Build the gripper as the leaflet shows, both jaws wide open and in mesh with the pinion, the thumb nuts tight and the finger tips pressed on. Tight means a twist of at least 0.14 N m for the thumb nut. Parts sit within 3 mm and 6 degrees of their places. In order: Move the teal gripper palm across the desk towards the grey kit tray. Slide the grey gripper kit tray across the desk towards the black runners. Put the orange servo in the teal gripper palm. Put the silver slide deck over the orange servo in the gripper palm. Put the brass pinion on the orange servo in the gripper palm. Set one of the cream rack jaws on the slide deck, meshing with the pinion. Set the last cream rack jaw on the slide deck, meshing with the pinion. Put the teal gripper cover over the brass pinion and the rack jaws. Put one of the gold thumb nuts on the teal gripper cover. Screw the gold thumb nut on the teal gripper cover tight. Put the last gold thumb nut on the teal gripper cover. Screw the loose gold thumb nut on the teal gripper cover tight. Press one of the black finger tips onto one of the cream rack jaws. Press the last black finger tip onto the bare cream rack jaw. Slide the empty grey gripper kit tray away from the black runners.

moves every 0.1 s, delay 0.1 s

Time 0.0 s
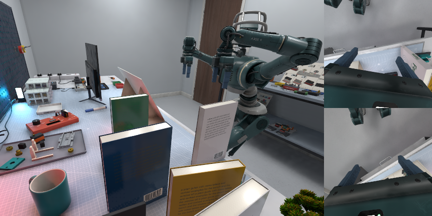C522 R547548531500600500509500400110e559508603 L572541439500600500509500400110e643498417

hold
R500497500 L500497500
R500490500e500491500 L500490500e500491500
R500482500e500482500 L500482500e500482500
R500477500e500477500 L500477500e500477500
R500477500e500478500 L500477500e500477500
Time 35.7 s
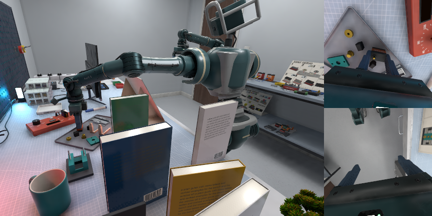C522 R539535563500600500414500450110e610496582 L405599429499600500468500595039e474518415

L500480500500492500500
L501475495500483500500
L502474490500475500500
L503475486500471500500
L504477483500470500500
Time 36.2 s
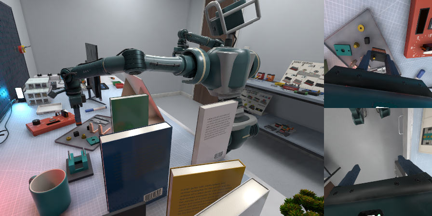C522 R539535563500600500414500450110e610496582 L405588426499600500442500581039e476515412

L504478480500470500500
L504478479499469500500
L506479479499469500500
L507480479500470500500
L507482478500470500500
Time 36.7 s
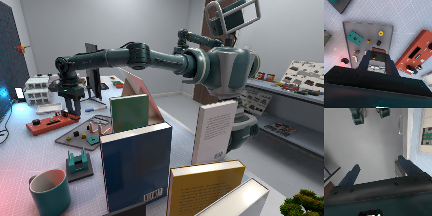C522 R539535563500600500414500450110e610496582 L408576416499600499407500537039e481509407

L508483477500470500500
L509485477500470500500
L510486477500470500500
L510487477500470500500
L511488475499470500500
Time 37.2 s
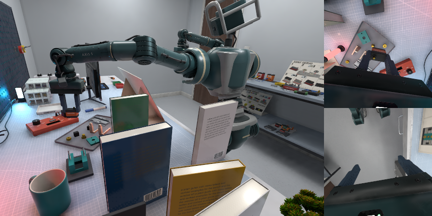C522 R539535563500600500414500450110e610496582 L413568404500600499402500482039e487503403

L513490474499470500500
L514491475500470501500
L514492474501470501500
L513494474501470500500
L513496473500469500500
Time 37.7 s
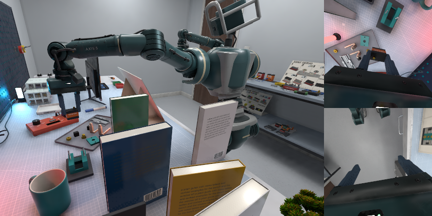C522 R539535563500600500414500450110e610496582 L420563390500600499427499432039e494498398

L513498474500469500500
L513501474500470500500
L513504475500470500500
L512507475500470500500
L511510476501470500500
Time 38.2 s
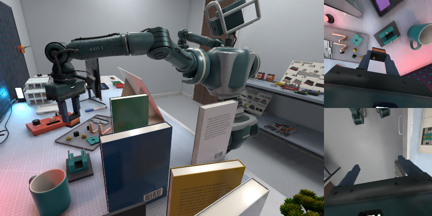C522 R539535563500600500414500450110e610496582 L427563376500600499476499403039e500497395

L511512477501470500500
L511514478500470500500
L509518480499470500500
L507521483500471500500
L504521489500478500500
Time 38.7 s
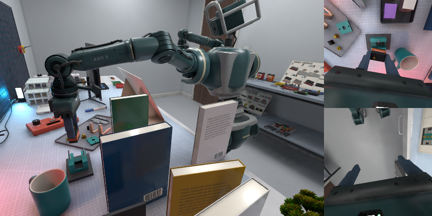C522 R539535563500600500414500450110e610496582 L433571364500600500531500405039e502500393

L501518495500485500500e496505501
L500510499
L500503500500498500500
hold
hold
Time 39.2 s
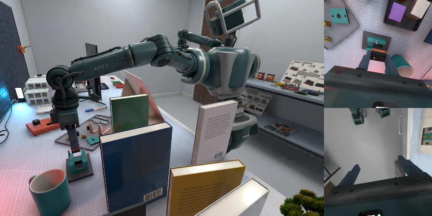C522 R539535563500600500414500450110e610496582 L434578362500600500549500413039e501503392

hold
L500505500
L500511500
L500515500
L500516499
L500514499
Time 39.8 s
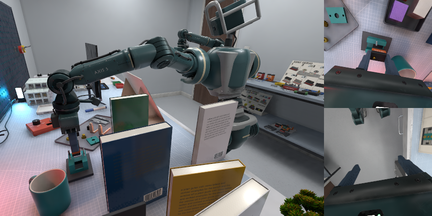C522 R539535563500600500414500450110e610496582 L434582362500600500549500413039e500505392

L500511500
L500508500
L500507500
L500506499
L501506500
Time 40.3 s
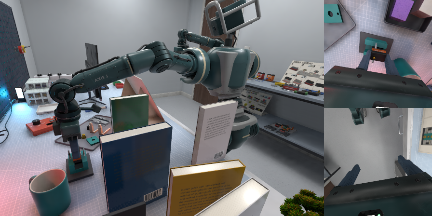C522 R539535563500600500414500450110e610496582 L434588362500600500549500413039e499508392

L500504500
hold
hold
hold
hold
L501506500
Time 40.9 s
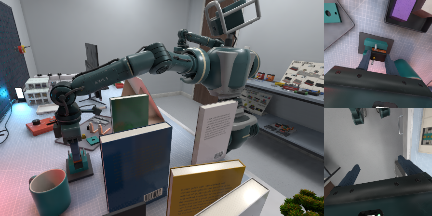C522 R539535563500600500414500450110e610496582 L434589362500600500549500413039e499509392

L501513501499499499500
L500515502
L500513502
L501510500
L501507500
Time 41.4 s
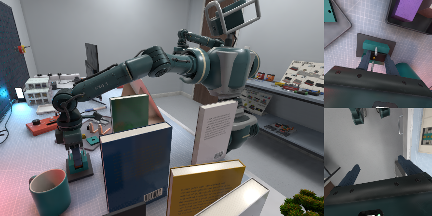C522 R539535563500600500414500450110e610496582 L434595363501600499549499413039e498511392

L501504500
hold
hold
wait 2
L501501501500500500529
hold
